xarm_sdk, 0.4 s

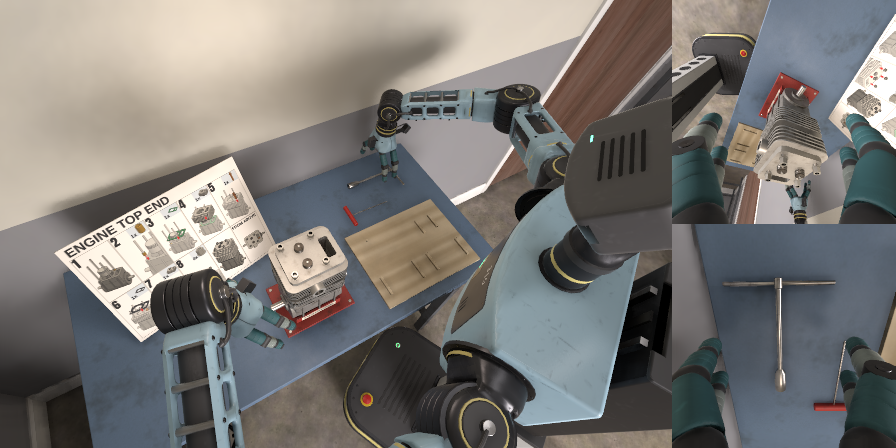R 504 -385 79, 0 0 -100, -90 44 0, 112, tips 19 -66 131, 19 66 131, -19 66 131, -19 -66 131. L 418 257 302, 0 -31 -95, 100 1 0, 112, tips 19 66 131, 19 -66 131, -19 -66 131, -19 66 131. Base. Camera 212 360 923, 27 -47 -84, -82 -57 6
right.set_servo_cartesian([504.0, -384.6, 79.4, 179.9, 0.0, -116.4])
right.set_gripper_position(850)
right.move_thumb(18.7, -66.4, 131.1)
right.move_index(18.6, 65.8, 130.9)
right.move_middle(-18.6, 66.1, 130.8)
right.move_ring(-18.6, -66.2, 130.9)
left.set_servo_cartesian([417.7, 256.8, 302.3, -179.8, 17.9, 90.6])
left.set_gripper_position(850)
left.move_thumb(19.0, 65.9, 130.9)
left.move_index(18.6, -66.1, 131.1)
left.move_middle(-18.6, -66.4, 130.9)
left.move_ring(-18.6, 66.4, 131.0)
base.move(0.0, 0.0, 0.0)

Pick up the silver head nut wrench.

right.set_servo_cartesian([513.2, -381.5, 53.9, 179.9, 0.0, -116.4])
right.set_gripper_position(716)
right.move_thumb(18.7, -53.8, 130.7)
right.move_index(18.6, 53.3, 130.6)
right.move_middle(-18.6, 53.5, 130.5)
right.move_ring(-18.6, -53.7, 130.6)
left.set_servo_cartesian([417.7, 256.9, 302.3, -179.8, 18.0, 90.6])
left.move_thumb(18.9, 65.7, 131.3)
left.move_index(18.6, -65.5, 131.1)
left.move_middle(-18.6, -65.7, 131.1)
left.move_ring(-18.6, 65.7, 131.0)
base.move(0.1, -0.1, 0.0)
